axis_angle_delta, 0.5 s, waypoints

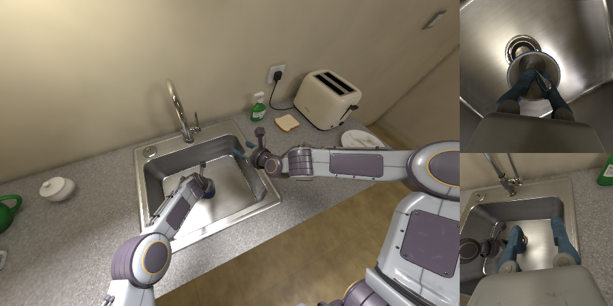R 509 -199 1058, 85 18 -50, 21 -98 0, 46. L 518 -33 835, 25 -24 -94, -70 -71 0, 1. Base. Camera 225 -28 1523, 51 -22 -83, -39 -92 0

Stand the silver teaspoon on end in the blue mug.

right position: 0.0 0.0 -0.1
left position: 0.0 0.0 -0.1; rotation: -0.17 0.92 -0.35 0.1; gripper: 1.6
base: 0.0 0.0 0.0
